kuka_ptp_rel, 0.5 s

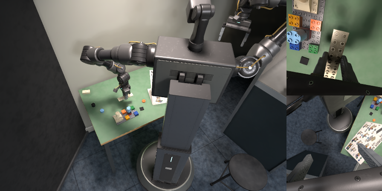R joints 144 42 -88 136 -72 66 -143, 266 -217 1426, -21 6 -98, 30 95 0, 110. L joints 41 67 -100 114 -41 -36 70, 247 412 849, 1 0 -100, 78 62 1, 31. Torso joints 930. Base. Camera -716 118 2022, 64 10 -76, 16 -99 1

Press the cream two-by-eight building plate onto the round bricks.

R: PTP_REL {A1 -0.05, A2 -0.06, A3 -0.13, A4 -0.14, A5 -0.16, A6 -0.08, A7 -0.27}
L: PTP_REL {A1 -14.12, A2 5.86, A3 -3.48, A4 8.45, A5 20.39, A6 -9.65, A7 -11.81}
L: GRIP(0.0)
